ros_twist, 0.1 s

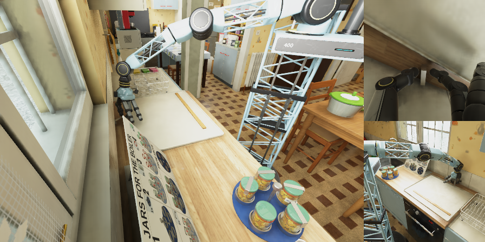R 494 -836 37, 24 -5 -97, 23 97 0, 25, tips 0 -25 176, 30 123 159, 0 23 178, -30 123 158. Camera 1113 -154 589, -75 -34 -57, -43 90 2

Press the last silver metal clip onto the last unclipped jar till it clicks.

twist: {linear: {x: -0.003, y: -0.002, z: -0.021}, angular: {x: 0.00, y: 0.00, z: 0.00}}
gripper: {position: 0.026}
thumb: {thumb_x: 0.000, thumb_y: 0.000, thumb_z: 0.000}
index: {index_x: 0.000, index_y: 0.000, index_z: 0.000}
middle: {middle_x: 0.000, middle_y: 0.000, middle_z: 0.000}
ring: {ring_x: 0.000, ring_y: 0.000, ring_z: 0.000}
